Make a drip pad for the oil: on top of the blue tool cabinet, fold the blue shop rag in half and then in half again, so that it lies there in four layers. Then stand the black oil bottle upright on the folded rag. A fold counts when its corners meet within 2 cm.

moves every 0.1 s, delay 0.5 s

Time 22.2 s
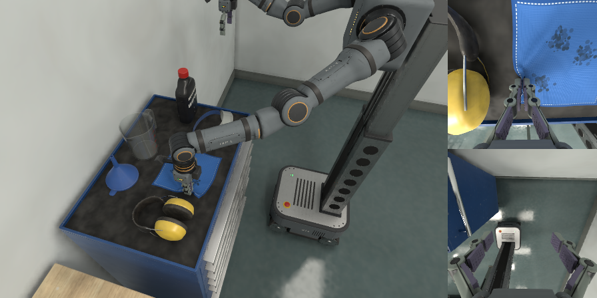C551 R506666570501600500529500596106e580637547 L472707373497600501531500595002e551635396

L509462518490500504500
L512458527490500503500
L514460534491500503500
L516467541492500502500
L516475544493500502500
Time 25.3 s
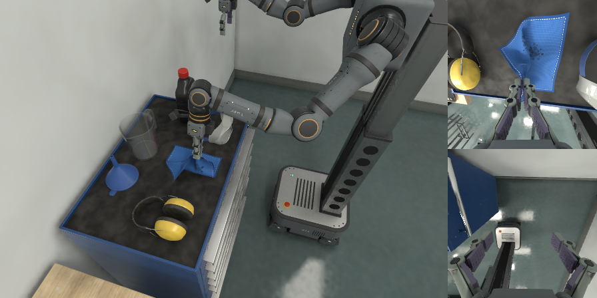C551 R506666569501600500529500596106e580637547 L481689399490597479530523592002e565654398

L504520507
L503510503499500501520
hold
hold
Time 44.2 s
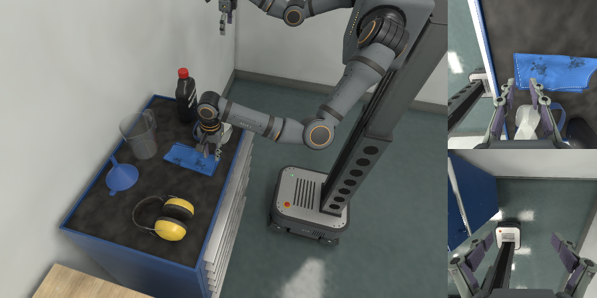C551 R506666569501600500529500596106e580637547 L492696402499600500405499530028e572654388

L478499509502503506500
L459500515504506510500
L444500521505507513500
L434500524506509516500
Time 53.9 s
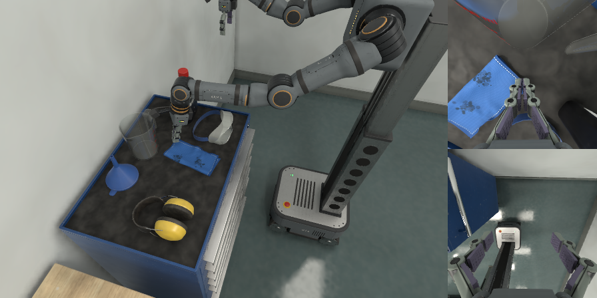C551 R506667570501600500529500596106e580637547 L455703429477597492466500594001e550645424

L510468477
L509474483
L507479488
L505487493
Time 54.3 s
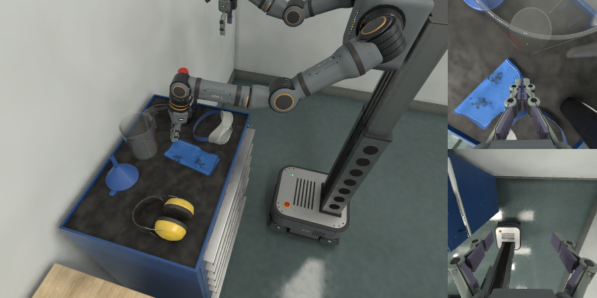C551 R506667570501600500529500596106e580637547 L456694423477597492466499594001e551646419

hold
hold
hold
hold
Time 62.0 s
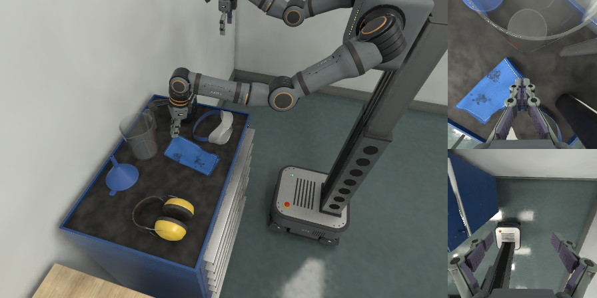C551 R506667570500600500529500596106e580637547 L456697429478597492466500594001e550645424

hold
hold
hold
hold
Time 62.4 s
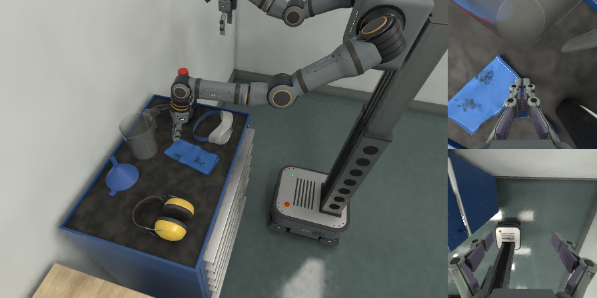C551 R506667570501600500529500596106e580637547 L456704431477597492466500594001e550645426

L502497500
L502493500
L502487499
L502480492
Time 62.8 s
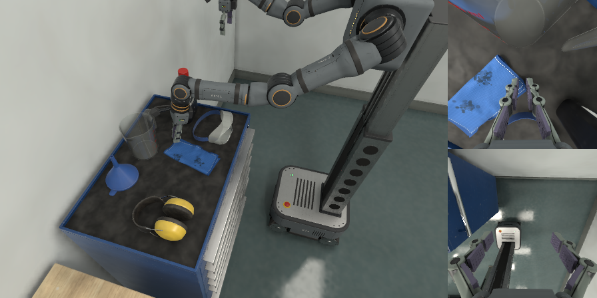C551 R506667570501600500529500596106e580637547 L456704431478597492467500594014e550644426

L501477484
L500478471
L498483463
L498488463
L498492469
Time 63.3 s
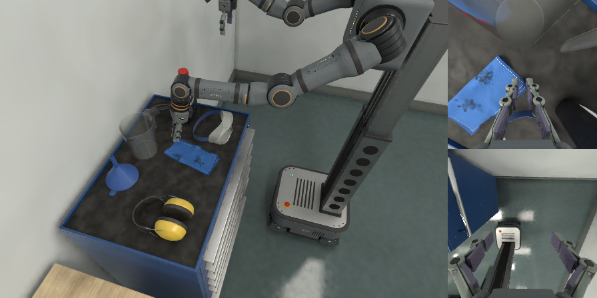C551 R506667570501600500529500596106e580637547 L456701431477597492467500594014e550644425

L499495480
hold
hold
hold
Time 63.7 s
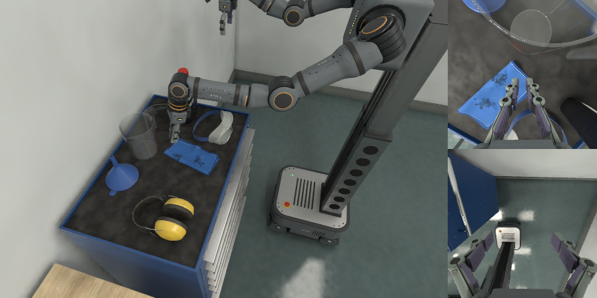C551 R506666570501600500529500596106e580637547 L455696421477597492467500594014e549643420

L503498501
hold
hold
hold
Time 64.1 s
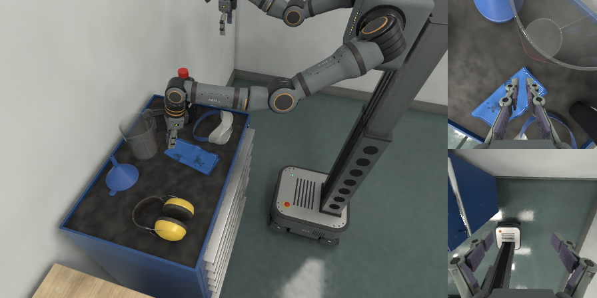C551 R506667570501600500529500596106e580637547 L454695416478597493467500594014e549642417

L508499497501496499514
L516500494502492498500
L528501488504486496500
L537502484505481495500
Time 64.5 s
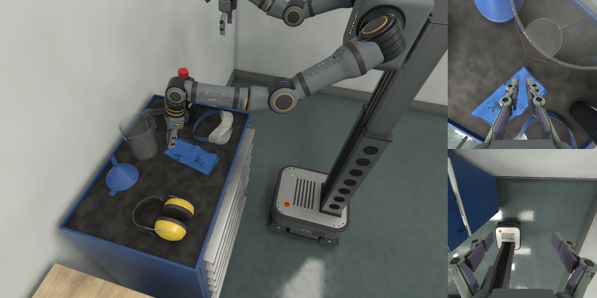C551 R506667570501600500529500596106e580637547 L454695416478597492467500594014e549642417

L543502481506478494500
L545503480506476493500
L546503480506476492500
L547503480505476492500
L547503480505476492500
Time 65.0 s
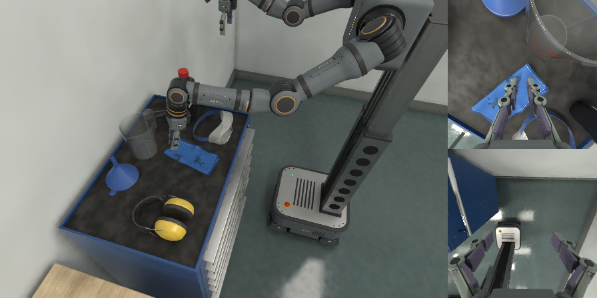C551 R506667570501600500529500596106e580637547 L459695414480598493459498591028e553646413

L546502481505477492500
L540502483505479493500
L533501487504484494500
L522500492503489496500
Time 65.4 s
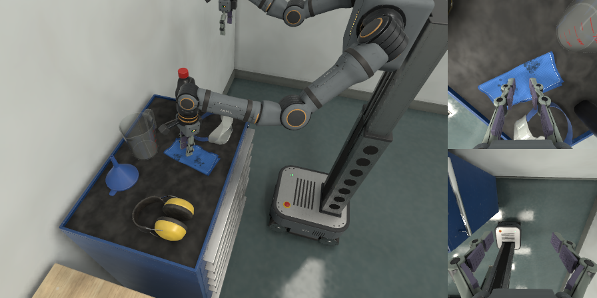C551 R507666570501600500529500596106e580637547 L472696408489599495437497578028e560652403

hold
L505499499
hold
hold
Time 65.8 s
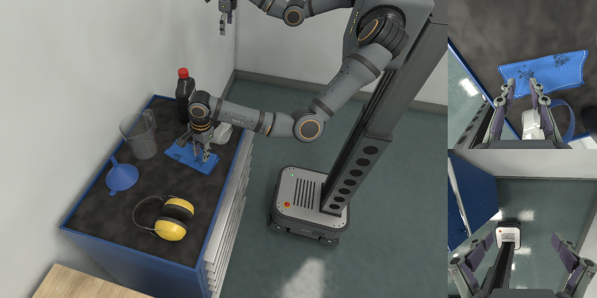C551 R506666570501600500529500596106e580637547 L485697402497600498420498560028e568654393

hold
L502502500
L503506499
L504513498
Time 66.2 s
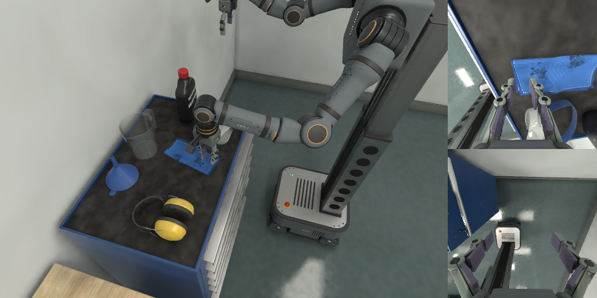C551 R506667570501600500529500596106e580637547 L489698401499600500416499555028e570653391

L504517498499501499500
L504517498
L504515499
hold
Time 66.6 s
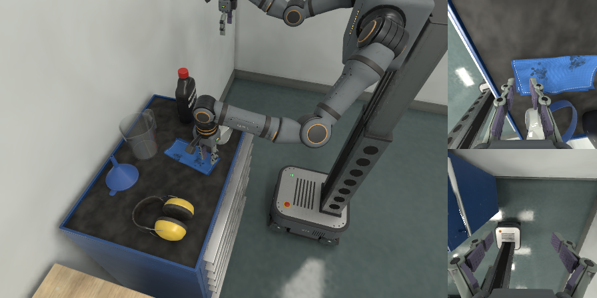C551 R506666570501600500529500596106e580637547 L489698400499600500416499555028e570654391

L502504500
hold
hold
hold
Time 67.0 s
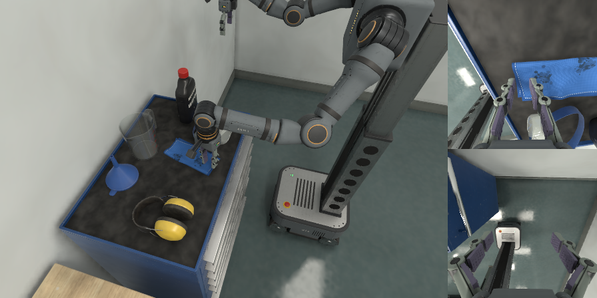C551 R506667570501600500529500596106e580637547 L490704400501600500417501555028e570655391

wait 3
L501498501
hold
hold
L502499501
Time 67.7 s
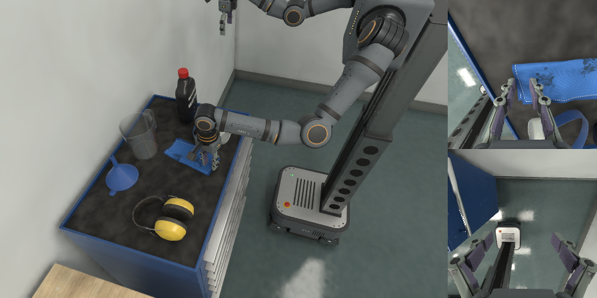C551 R506666570501600500529500596106e580637547 L489705400500600499417501555028e571655392

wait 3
L501500501
L501501501
L501502501
L502502500
L502502500
L502503500500500500490
L502503500500500500490
L502502500500500500490
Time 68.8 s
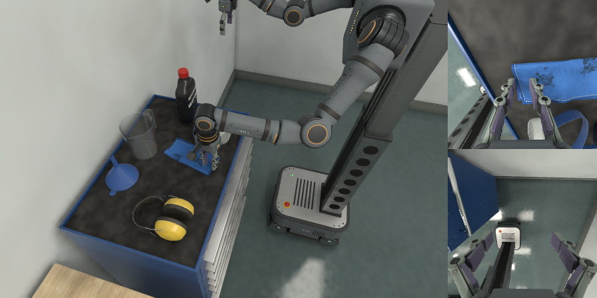C551 R506666570501600500529500596106e580637547 L489706400501600499417501555028e571655392

L502502500500500500490
L501501500500500500491
L501502500500500500491
L502502500500500500491
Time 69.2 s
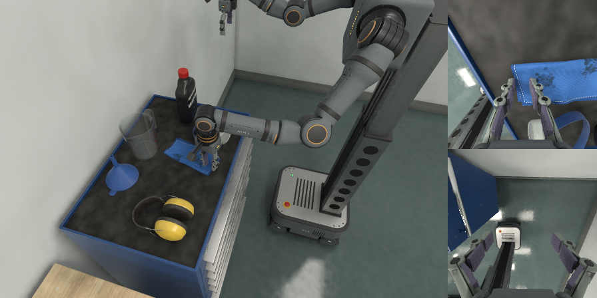C551 R506666570501600500529500596106e580637547 L489706400500600500417501555027e571655392

hold
L502501500
hold
hold
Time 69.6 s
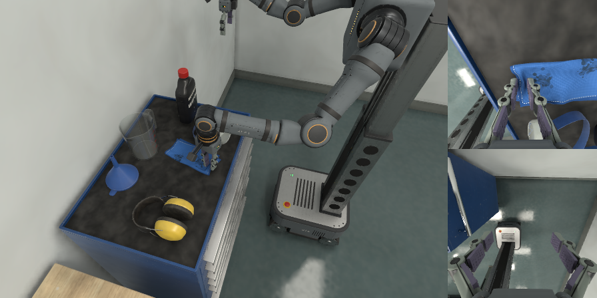C551 R507667570500600500529500596106e580637547 L489707400500600500417500555013e571655392

hold
hold
L502502500
hold
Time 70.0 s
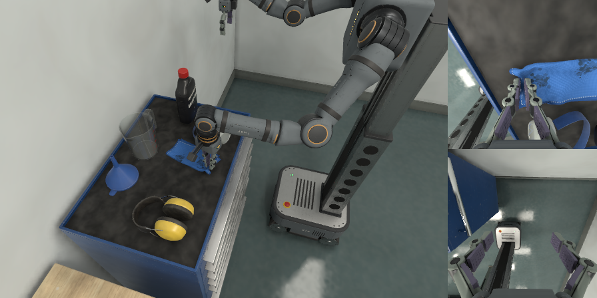C551 R507667570500600500529500596106e580637547 L489707400500600500417500555007e571655392

hold
L501501500
hold
hold
L502502500
hold
hold
hold
hold
hold
L502501500
hold
hold
L502502500
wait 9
L502501500
hold
L501502500
hold
hold
L502501500
hold
L502502500
hold
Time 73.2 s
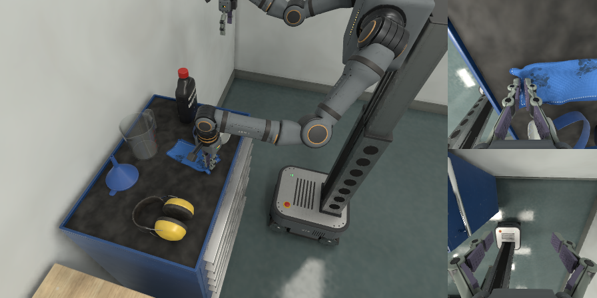C551 R507666570500600500529500596106e580637547 L489707400500600500417500555007e571655392

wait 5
L501499500500500500500
hold
hold
hold
L502499500500500500495
hold
hold
hold
L501499501500500500510
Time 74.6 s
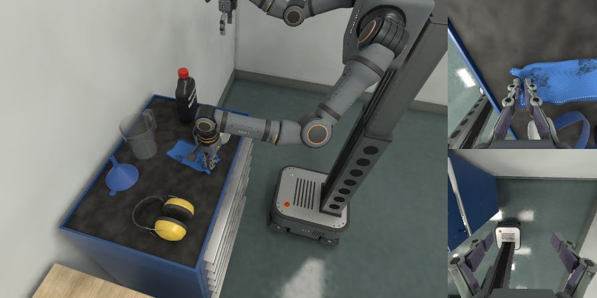C551 R506666570501600500529500596106e580637547 L489707400500600500417500556007e571655392

L501499501500500500503
hold
hold
L501499500500500500490
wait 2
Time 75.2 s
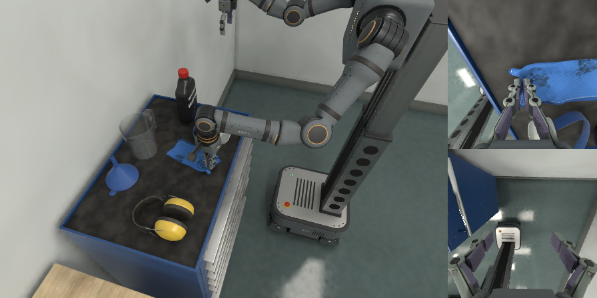C551 R506666570501600500529500596106e580637547 L489707400500600500417500556003e571655392

hold
hold
hold
L505495499499500500500
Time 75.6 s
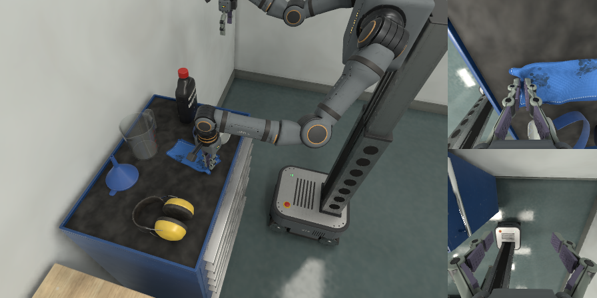C551 R506667570501600500529500596106e580637547 L489707400500600500417500556005e571655392

L509490497497500499500
L514482494495499498500
L517474492493499497500
L519468492492499497500
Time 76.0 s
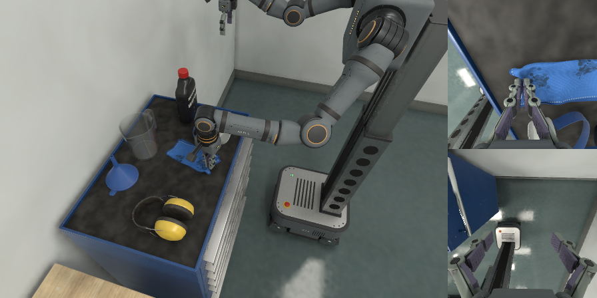C551 R506666570501600500529500596106e580637547 L489707400500600500417500556003e571655392

L517465493491499498500
L505464500491499501500
L492465509491499506500
L478470518492499508500
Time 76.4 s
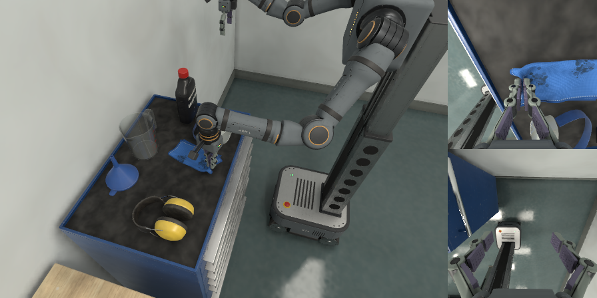C551 R506667570501600500529500596106e580637547 L492703398501600495417504555003e572655390

L471476524492499509500
L472484523494499507500
L476490519495499506500
L485495512
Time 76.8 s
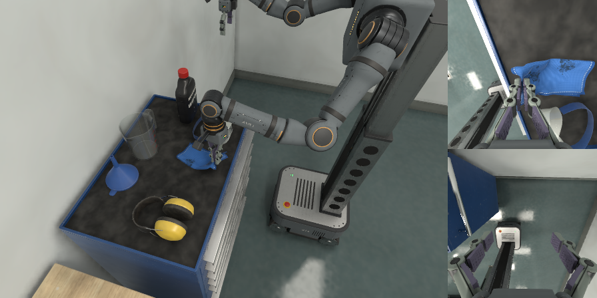C551 R507666569501600500529500596106e580637547 L495692397501599486416508554003e572654389

L493497506499500503500
hold
hold
L502499500
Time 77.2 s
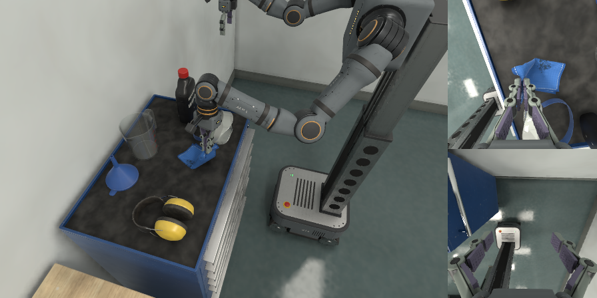C551 R506667570501600500529500596106e580637547 L486686404493598479415505552003e566656400

hold
L501499501501501499500
L500499500502502496500
L500499499504505492500
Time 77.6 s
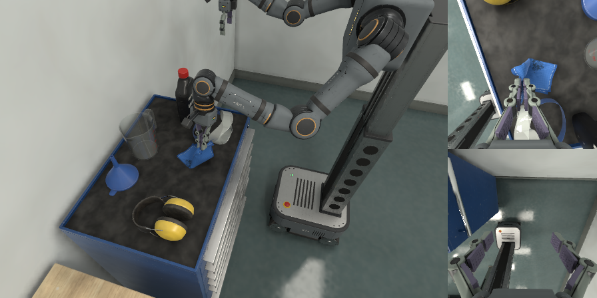C551 R507666570500600500529500596106e580637547 L484686405491597478415504552003e565656402

L499499498507507487500
L498499498509510484500
L497498498510511483500
L498498498510510484500
L498498499508509487500
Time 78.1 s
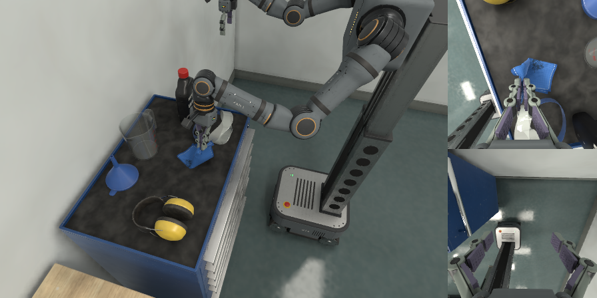C551 R506667570501600500529500596106e580637547 L483686405493598480415505553003e564655402

L500498499506506490500
hold
hold
L502498501
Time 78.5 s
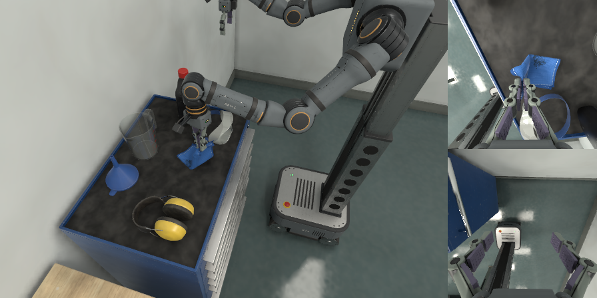C551 R506667570500600500529500596106e580637547 L482686404508599489423513562003e556648404

L502498501
hold
L501498502
L498499506498500502500
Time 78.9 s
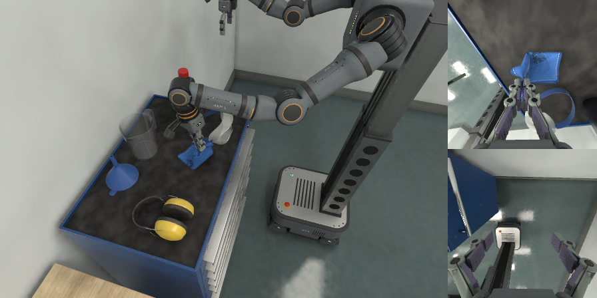C551 R506667570500600500529500596106e580637547 L482686404518598495429517568003e552643406

L493500511495499504500
L486503518491497506500
L481508523488494506500
L479516525486493505500
L480523524484493505500
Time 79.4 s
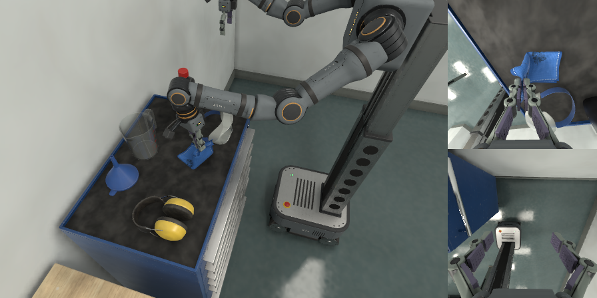C551 R506667570501600500529500596106e580637547 L481686404518598494429517568003e552643407

L484530520483496504500
L488532515483500503500
L494530510485503502500
L498524506487505502500
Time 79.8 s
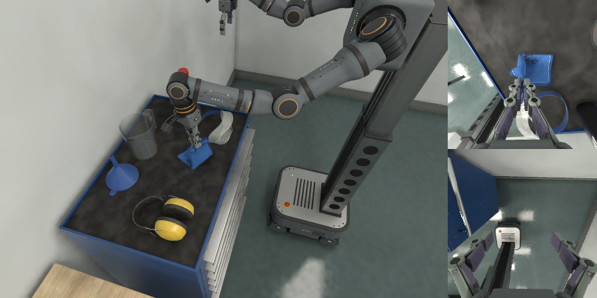C551 R506666570500600500529500596106e580637547 L476688410514598485424520562003e549642415

L501515504
hold
hold
hold
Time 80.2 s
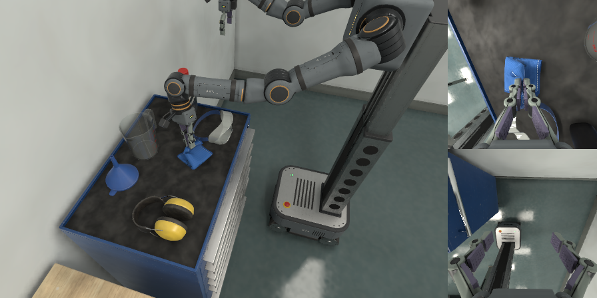C551 R506667570500600500529500596106e580637547 L471698415512594468422528556003e546637426

hold
hold
hold
L505498499
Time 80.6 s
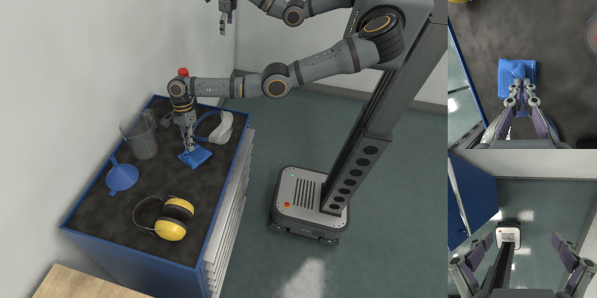C551 R506667570501600500529500596106e580637547 L470702417509592461423531556003e546637429

hold
hold
hold
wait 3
L503498500500500500519
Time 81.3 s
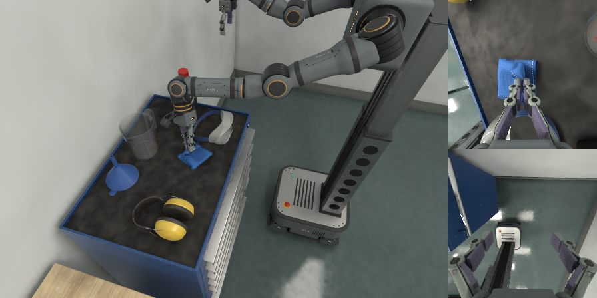C551 R506667570501600500529500596106e580637547 L470702416509592461423531556003e546638429

hold
hold
hold
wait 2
L503497500
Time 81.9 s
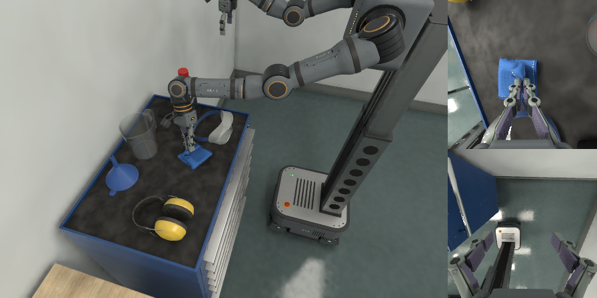C551 R506667570501600500529500596106e580637547 L470702416509592461423531556005e546638429

L503491500
L504484500
L505473500499500500503
L506465499500500500500
L508466496504501502500
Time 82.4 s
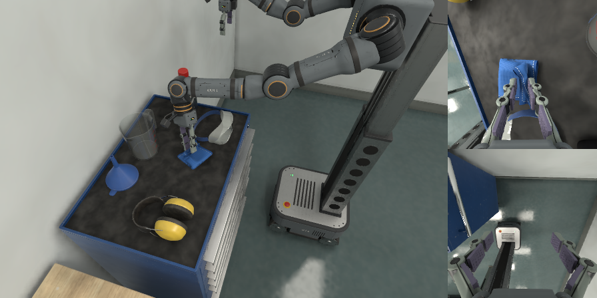C551 R506667570501600500529500596106e580637547 L470702416509592461423531556022e546638429

L510472492509502505500
L512480488513503508500
L514485486515503510500
L513489487514503509500
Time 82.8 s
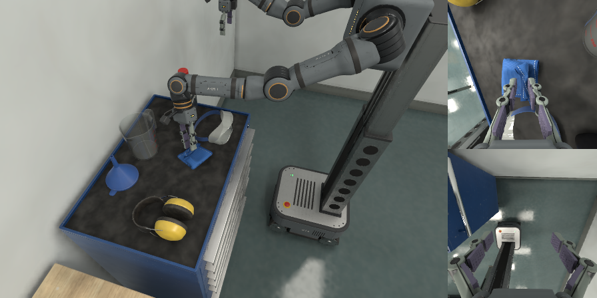C551 R506667570501600500529500596106e580637547 L471696416509592461423531556025e547640428

L512491490512503507500
L508494494508502504500
L505496498504501502500
hold
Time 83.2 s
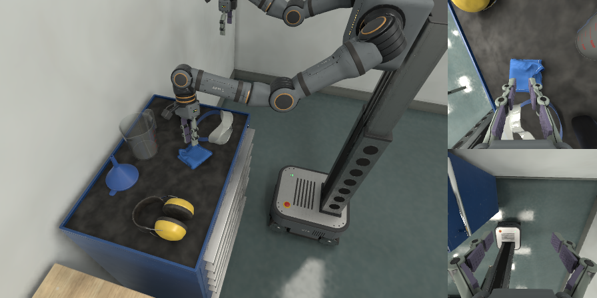C551 R506667570501600500529500596106e580637547 L474689414501596471423519561025e553648419

hold
hold
hold
hold
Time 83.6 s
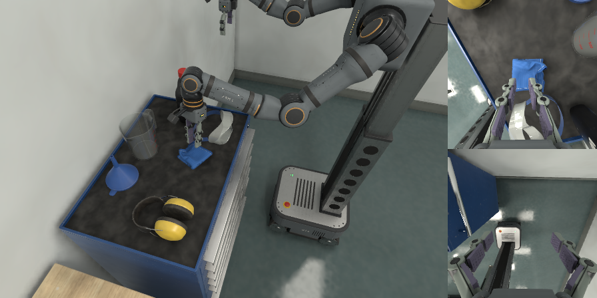C551 R507666569501600500529500596106e580637547 L476687411494598482424508565025e558652410

hold
L500499500
hold
hold
hold
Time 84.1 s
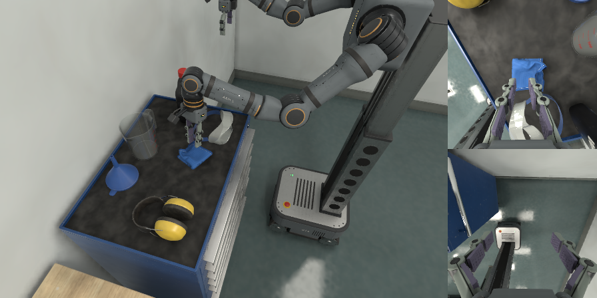C551 R506666570501600500529500596106e580637547 L476686411494598482424507564025e558652410

hold
L501504499503500502475
L501511498507501504500
L501521496512502507500
L502528495516502509500
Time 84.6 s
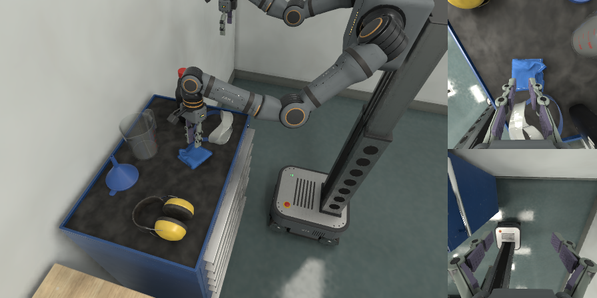C551 R506667570501600500529500596106e580637547 L476687411494598482424508564025e558652410

L501530496516502509500
L500529497513501507500
L497526502509501505500
L494522506
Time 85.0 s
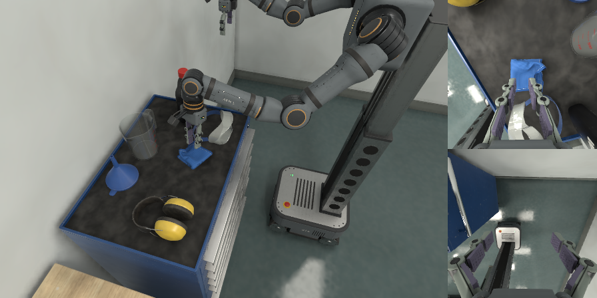C551 R506667570501600500529500596106e580637547 L476690410491599487424502565025e560653407

L490515511
L487508514
L485502516
L484500516
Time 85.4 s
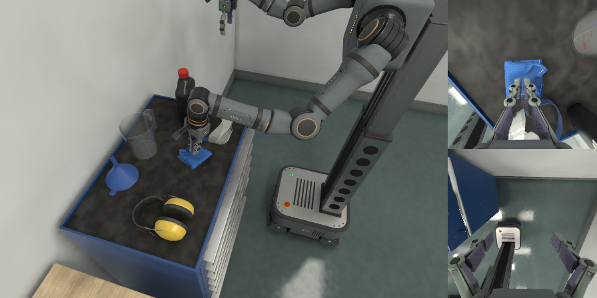C551 R507666569501600500529500596106e580637547 L475699409484599502426486566000e565655400

L484498516
L484496516
L486487515
L489476513
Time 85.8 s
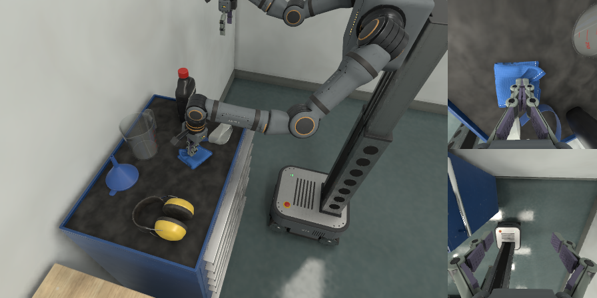C551 R506667570501600500529500596106e580637547 L471704413483598504426484566000e563654404

L496462513
L504453513
L508453512
L509461510
